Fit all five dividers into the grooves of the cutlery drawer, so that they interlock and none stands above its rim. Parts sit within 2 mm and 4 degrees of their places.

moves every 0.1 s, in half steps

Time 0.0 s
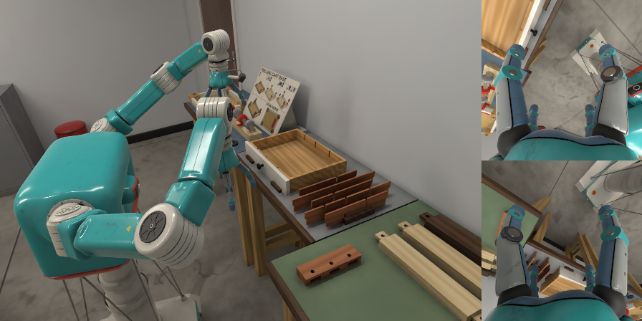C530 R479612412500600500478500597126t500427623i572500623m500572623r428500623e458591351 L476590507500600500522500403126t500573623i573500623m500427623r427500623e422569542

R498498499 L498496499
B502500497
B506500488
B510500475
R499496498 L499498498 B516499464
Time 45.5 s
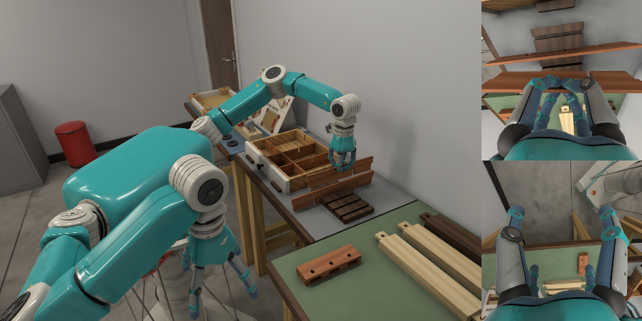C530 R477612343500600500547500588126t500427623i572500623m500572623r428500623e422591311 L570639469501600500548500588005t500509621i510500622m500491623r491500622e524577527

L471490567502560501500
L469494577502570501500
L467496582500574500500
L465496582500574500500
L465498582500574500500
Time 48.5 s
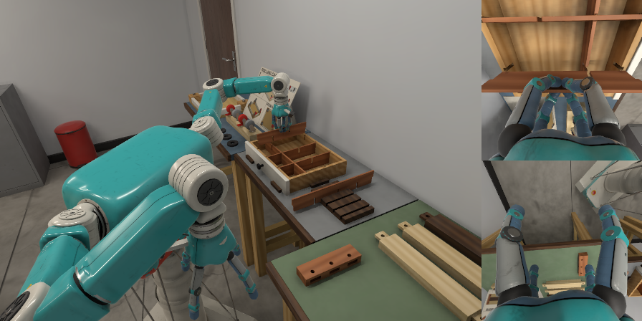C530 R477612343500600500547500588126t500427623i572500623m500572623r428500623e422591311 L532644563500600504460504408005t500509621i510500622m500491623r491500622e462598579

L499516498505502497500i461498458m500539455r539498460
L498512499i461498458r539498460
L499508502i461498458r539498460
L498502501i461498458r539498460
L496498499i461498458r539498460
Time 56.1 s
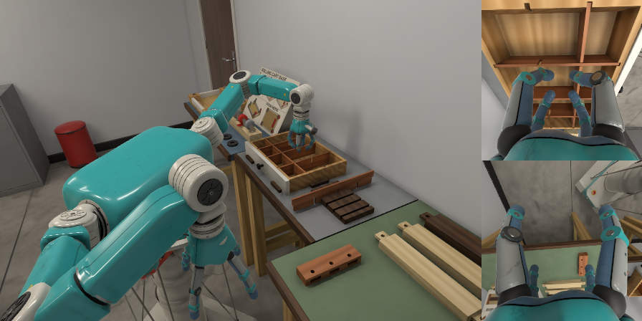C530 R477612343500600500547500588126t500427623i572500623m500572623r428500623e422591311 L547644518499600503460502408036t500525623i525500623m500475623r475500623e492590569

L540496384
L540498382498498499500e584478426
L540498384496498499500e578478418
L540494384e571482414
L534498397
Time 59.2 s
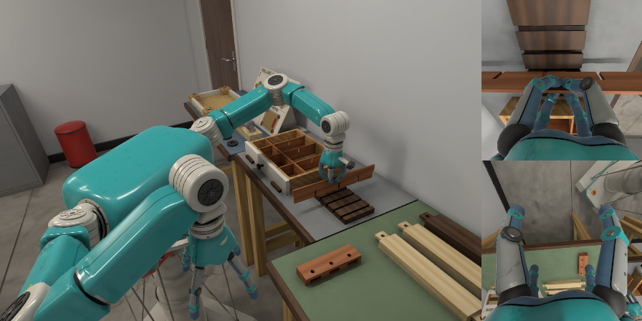C530 R477612343500600500547500588126t500427623i572500623m500572623r428500623e422591311 L564651472500600500462500407005t500509621i509500623m500491623r491500622e525587533

L497430512500492500500
L495442526500482500500
L490460543500472500500
L486474558500462500500
L483484576500448500500
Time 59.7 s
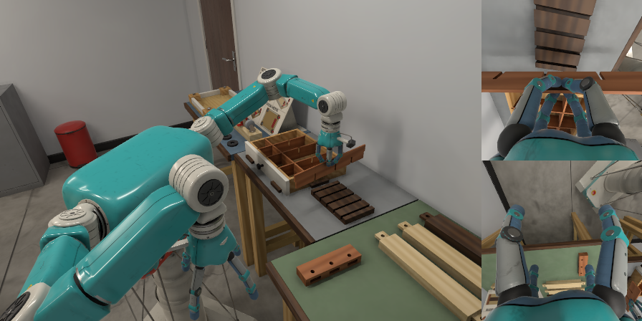C530 R477612343500600500547500588126t500427623i572500623m500572623r428500623e422591311 L562639479500600500478500403005t500508621i509500623m500491623r491500622e520583540

L482492590500438500500
L482496599500434500500
L480496602500432500500
L480496602500432500500
L481496601500432500500
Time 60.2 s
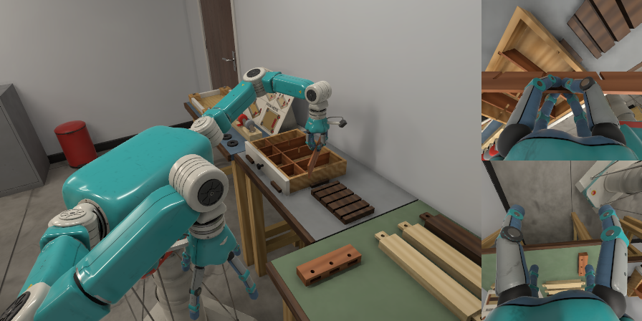C530 R477612343500600500547500588126t500427623i572500623m500572623r428500623e422591311 L557638507500600499543499410004t500508621i509500623m500491623r491500622e506586558

L481498601502432501500t500473478r539499460
L479502600501432502500
L482504590500438500500
L485508577500448500500e455520529
L489508557500462500500
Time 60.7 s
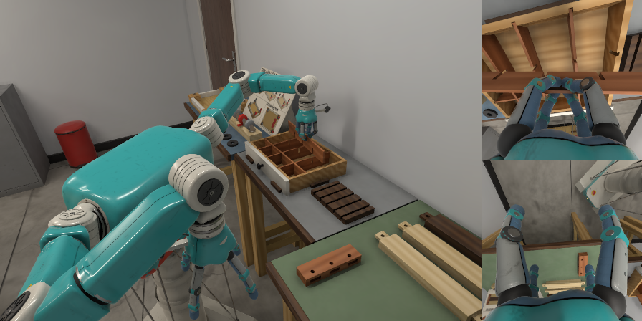C530 R477612343500600500547500588126t500427623i572500623m500572623r428500623e422591311 L552640532500600500586500449005t500508621i509500623m500491623r491500622e491591570

L491506541500472500500
L495500526502484501500
L497498510502494501500
hold
hold
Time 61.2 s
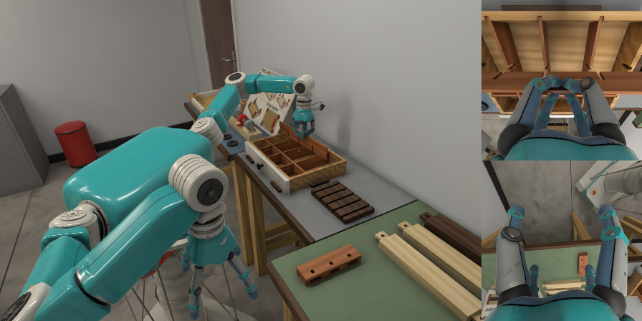C530 R477612343500600500547500588126t500427623i572500623m500572623r428500623e422592311 L551641538500600500593500462005t500508621i509500623m500491623r491500622e487592572

hold
L498496501
L499500502i460499457m500540456r539499460
L499510502503502505500i460499457r539499460
L499518502504504509500i460499457r539499460
L499520502502502509500i460499457r539499460
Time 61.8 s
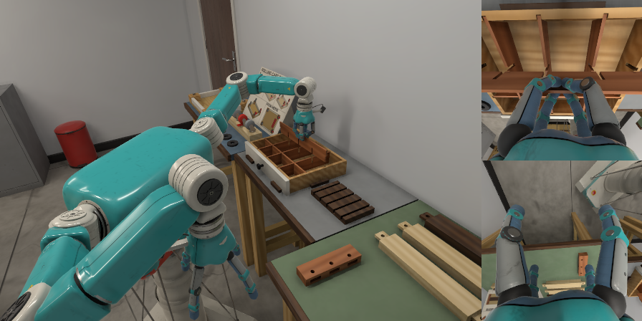C530 R477612343500600500547500588126t500427623i572500623m500572623r428500623e422592311 L551643538497600501592503461005t500508621i509500623m500491623r491500622e489592571

L501516502501502504500i460499457r539499460
L500510500i460499457r539499460
L498506499i460499457r539499460
L498502501i460499457r539499460
L498498506i460499457r539498460
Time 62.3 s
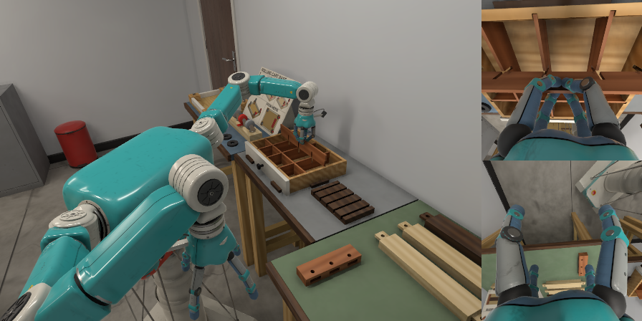C530 R477612343500600500547500588126t500427623i572500623m500572623r428500623e422592311 L551647538494600502591506460005t500508621i509500623m500491623r491500622e490592570

L498498506t500474479i460499457r539498460
L496498505i460498457r539498460
Li460498457r539498460
L497498503i460498457r539498460
L500500500i460498457r539498460
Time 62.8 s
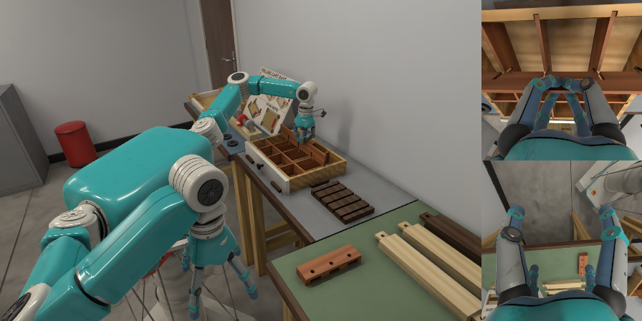C530 R477612343500600500547500588126t500427623i572500623m500572623r428500623e422592311 L551648539494600502591506460005t500509621i509500623m500491623r491500622e489592571

L501504498i460498457r539498460
L500512500i460498457r539498460
L499518502i460498456m501540455r539498459
L501518502i460498456m501540455r539498459
L501516502i460498456m501540455r539498459
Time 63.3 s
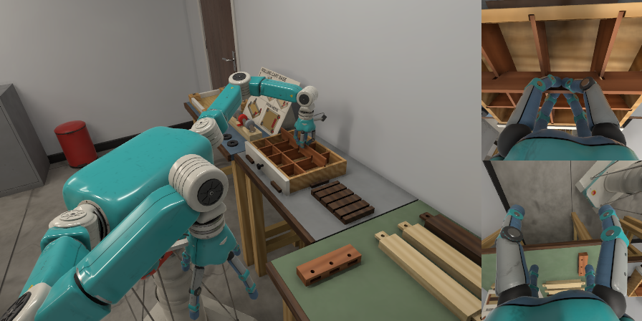C530 R477612343500600500547500588126t500427623i572500623m500572623r428500623e422592311 L552653539494600502591506460005t500509621i509500623m500491623r491500622e490592570

L499510502i460498456m501540455r539498459
L498504499i460498456m501540455r539498459
L496500499i460498456m501540455r539498459
L494500498i460498456m501540455r539498459
L492500498i460498456m501540455r538498459
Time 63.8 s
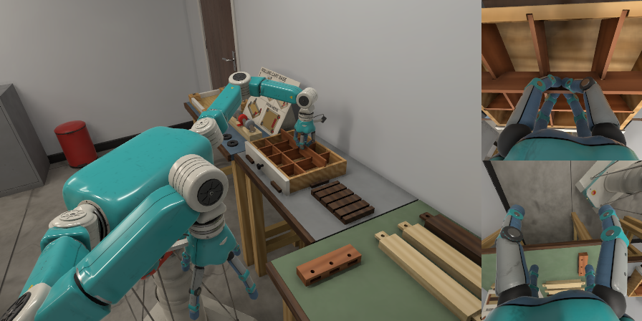C530 R477612343500600500547500588126t500427623i572500623m500572623r428500623e422592311 L551654539495600502591506460005t500509621i509500623m500491623r491500622e490592570

Li460498456m501540455r538498460
L496500501i460498456m501540455r539498460
L497498503t500474480i460498456m501540455r538498460
L499498504i460498456m501540455r538498460
L501498504i460498456m501540455r538498460
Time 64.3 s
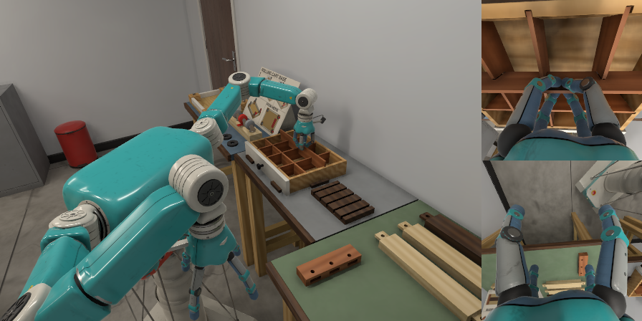C530 R477612343500600500547500588126t500427623i572500623m500572623r428500623e422592311 L551654539494600502591506460005t500509622i509500623m500491623r491500622e490592570

L503498503i460498456m501540455r538498460
L504498499i460498456m501540455r538498460
L505498497i460498456m501541455r538498460
L503500497i460498456r538498460
L500500500i460498456m501541454r538498460
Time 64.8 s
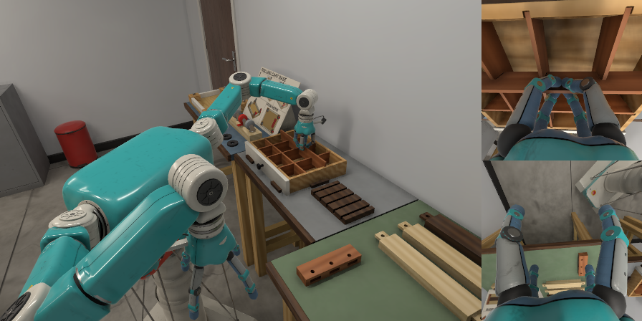C530 R477612343500600500547500588126t500427623i572500623m500572623r428500623e422592311 L551655538494600502591506460005t500509622i509500623m500491623r491500622e491592570

L499502502i460498456m501541454r538498460
Lt500475480i460498456m501541454r538498460
Li460498456m501541454r538498460
Li460498456m501541454r538498460
Li460498456m501541454r538498460
L499498502i460498456m501541454r538498460
L499502502i460498456m501541454r538498460
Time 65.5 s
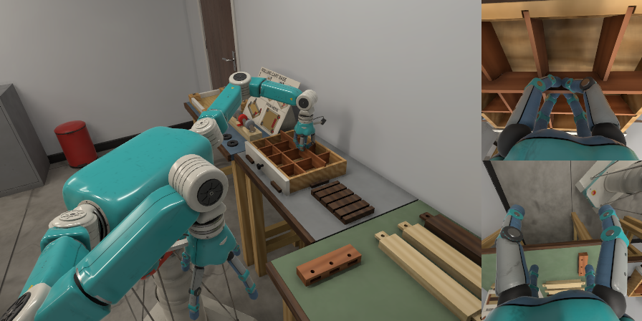C530 R477612343500600500547500588126t500427623i572500623m500572623r428500623e422592311 L551656538494600502591506460005t500509622i509500623m500491623r491500622e490592570

L498506501i460498456m501541454r538498460
L498508499t501475481i460498456m501541454r538498460
L498508499i460498456m501541454r538498460
L498508499i460498456m501541454r538498460
L498508499i460498456m501541454r538497460
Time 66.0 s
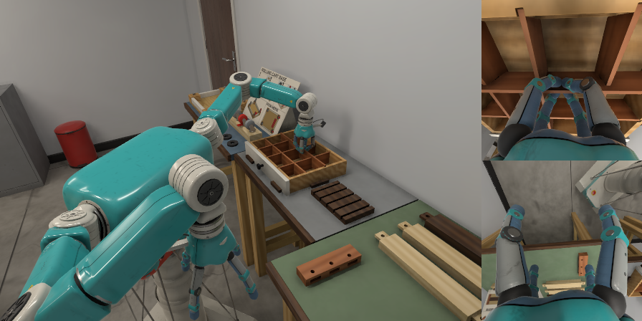C530 R477612343500600500547500588126t500427623i572500623m500572623r428500623e422592311 L551659538494600502591506460005t500509622i509500623m500491623r491500622e491592570

L499508502i460498456m501541454r538497460
L499506502i460498456m501541454r538497460
L498504499i460498455m501541453r538497460
L498504499i460498455m501541453r538497460
Li460498455m501541453r538497460
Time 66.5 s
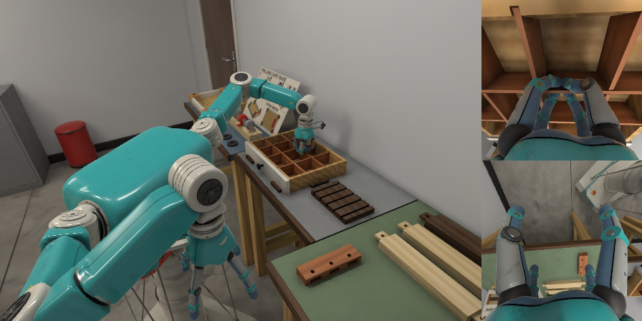C530 R477612343500600500547500588126t500427623i572500623m500572623r428500623e422592311 L551661538494600502591506460005t500509622i509500623m500491623r491500622e491592570

Li460498455m501541453r538497460
Li460498455m501541453r538497460
Li460498455m501541453r538497460
Lt500484490i470498476m501530475r527498479
Lt500497498i494499497m500506497r505499497
L498498499t500501500i501500500m500499500r499500500
Lt500502500i503500500m500498500r498500500
L500496500t500503500i504500500m500497500r497500500
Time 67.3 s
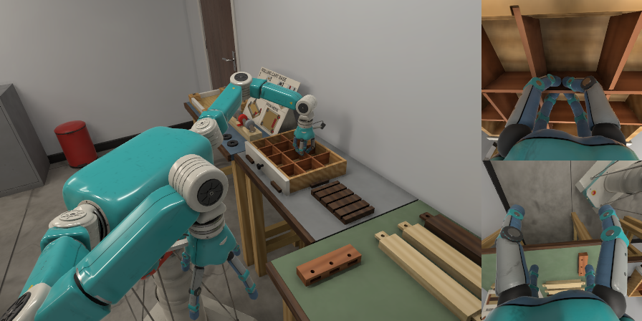C530 R477612343500600500547500588126t500427623i572500623m500572623r428500623e422592311 L551661538494600502591506460010t500511622i511500623m500488623r489500623e491592570

L499494502t500506500i507500500m500493500r494500500
L499488502t500509500i509500500m500491499r492500500
L498478499i506500500
L498460499t500503501m500497500
L498438499
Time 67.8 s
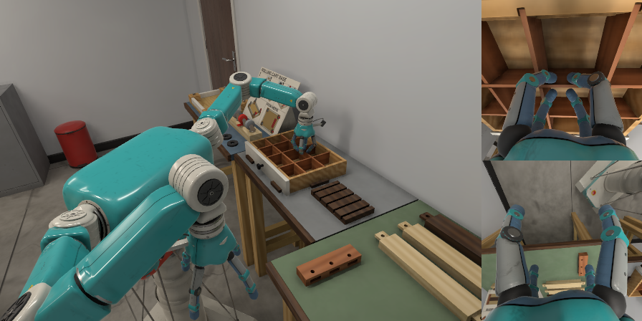C530 R477612343500600500547500588126t500427623i572500623m500572623r428500623e422592311 L551656538494600502591506460027t500520623i520500623m500480623r481500623e490592570

L498418499
L499404502
L499402504
L498412501
L498428499
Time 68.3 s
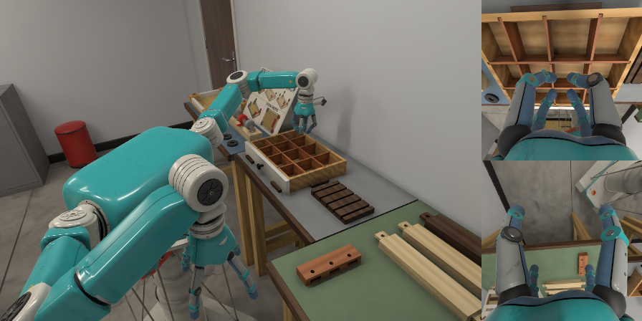C530 R477612343500600500547500588126t500427623i572500623m500572623r428500623e422592311 L551633539494600502591506460026t500520623i520500623m500480623r480500623e490590570

L500450500
L499470502
L498484501
hold
hold
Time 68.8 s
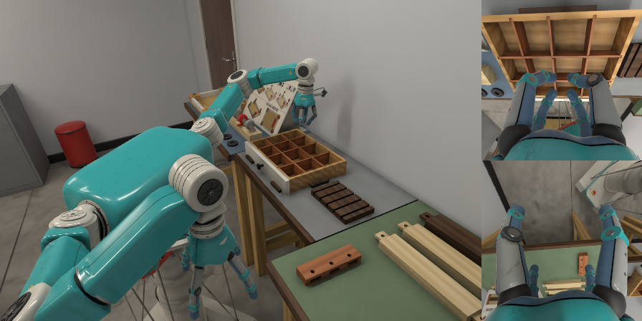C530 R477612343500600500547500588126t500427623i572500623m500572623r428500623e422592311 L551626539494600502591506460026t500520623i520500623m500480623r480500623e491590569

L500498500
hold
hold
L500498500
hold
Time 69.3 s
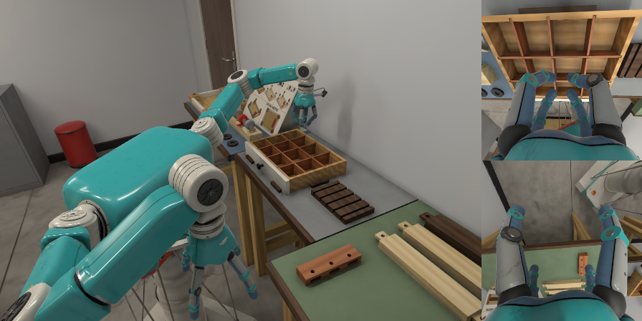C530 R477612343500600500547500588126t500427623i572500623m500572623r428500623e422592311 L551626538494600502591506460026t500520623i520500623m500480623r480500623e491590569

hold
hold
hold
hold
hold
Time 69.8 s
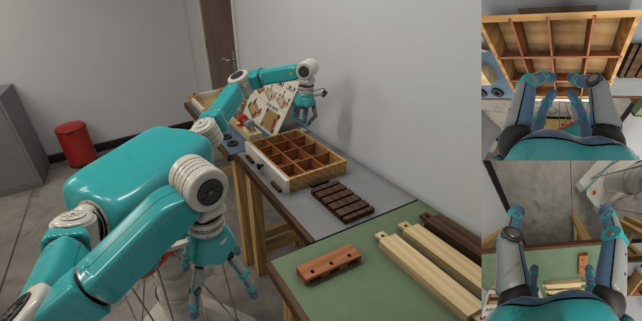C530 R477612343500600500547500588126t500427623i572500623m500572623r428500623e422592311 L551626538494600502591506460026t500520623i520500623m500480623r480500623e491590569

done
